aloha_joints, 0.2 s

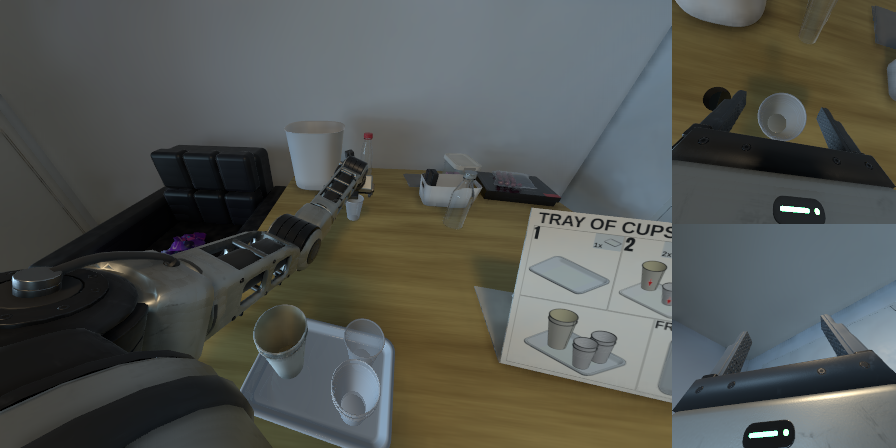R joints 81 114 -6 113 -3 -22 -93, 83 -425 835, 23 -2 97, -50 -86 10, 97. L joints 61 17 -2 39 -7 -58 -156, 716 447 103, 61 38 -69, 53 -85 0, 99. Torso joints 332. Base. Head 38 35. Camera 109 54 472, 65 50 -57, 62 -79 0
[1.064, 0.289, -0.039, 0.681, -0.125, -1.006, -2.728, 0.90, 1.422, 1.995, -0.100, 1.965, -0.052, -0.378, -1.630, 0.88, 0.332, 0.000, 0.000, 0.000, 0.663, 0.611]

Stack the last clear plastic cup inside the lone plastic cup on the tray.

[1.048, 0.287, -0.040, 0.670, -0.125, -0.980, -2.716, 0.90, 1.422, 1.995, -0.100, 1.965, -0.052, -0.378, -1.631, 0.88, 0.332, 0.000, 0.000, 0.000, 0.663, 0.611]
